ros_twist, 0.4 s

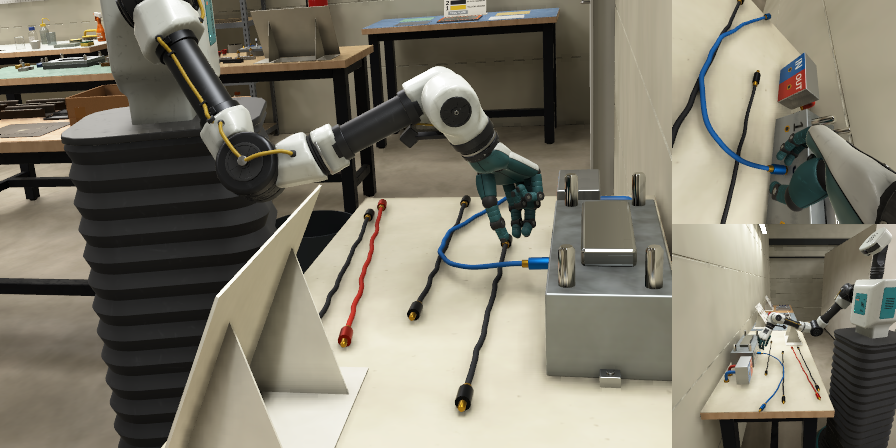R 532 -386 101, 12 -29 -95, 70 70 -13, 31, tips 15 24 125, 23 69 126, 6 70 125, -10 41 66, -21 39 60. Base. Camera 294 -1647 521, -2 96 -29, 100 -1 -9

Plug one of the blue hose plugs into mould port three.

twist: {linear: {x: -0.012, y: 0.003, z: 0.008}, angular: {x: 0.43, y: 0.03, z: -1.93}}
gripper: {position: 0.031}
thumb: {thumb_x: 0.000, thumb_y: 0.000, thumb_z: 0.000}
index: {index_x: 0.000, index_y: 0.000, index_z: 0.000}
middle: {middle_x: 0.000, middle_y: 0.000, middle_z: 0.000}
ring: {ring_x: 0.000, ring_y: 0.000, ring_z: 0.000}
little: {little_x: 0.000, little_y: 0.000, little_z: 0.000}
cmd_vel: {linear: {x: 0.000, y: 0.000}, angular: {z: 0.000}}
